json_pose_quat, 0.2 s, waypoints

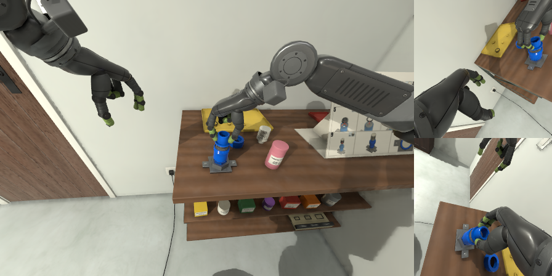R 529 -106 960, 1 0 -100, 50 87 0, 27, tips 15 25 124, 24 66 125, 6 68 125, -10 42 56, -21 41 51. L 551 140 1034, 0 0 -100, -87 50 0, 70, tips 15 -5 125, 24 -89 126, 6 -90 125, -10 -40 66, -21 -39 59. Base. Head -8 22. Camera 228 -12 1196, 78 -12 -61, -13 -99 4
{"right": {"position": [0.529, -0.106, 0.960], "rotation": [0.004, 0.257, 0.966, -0.001], "gripper": 0.027, "thumb": [0.015, 0.025, 0.124], "index": [0.024, 0.066, 0.125], "middle": [0.006, 0.068, 0.125], "ring": [-0.010, 0.042, 0.056], "little": [-0.021, 0.041, 0.051]}, "left": {"position": [0.551, 0.140, 1.034], "rotation": [0.001, 0.502, -0.865, 0.000], "gripper": 0.070, "thumb": [0.015, -0.005, 0.125], "index": [0.024, -0.089, 0.126], "middle": [0.006, -0.090, 0.125], "ring": [-0.010, -0.040, 0.066], "little": [-0.021, -0.039, 0.059]}, "base": [0.000, 0.000, 0.000], "head": [-0.132, 0.386]}

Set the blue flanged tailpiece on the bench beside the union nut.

{"right": {"position": [0.528, -0.105, 0.966], "gripper": 0.012, "thumb": [0.016, 0.040, 0.120], "index": [0.023, 0.059, 0.123], "middle": [0.006, 0.060, 0.122], "ring": [-0.011, 0.043, 0.056], "little": [-0.021, 0.042, 0.051]}, "left": {"thumb": [0.015, -0.004, 0.125], "little": [-0.021, -0.038, 0.059]}}
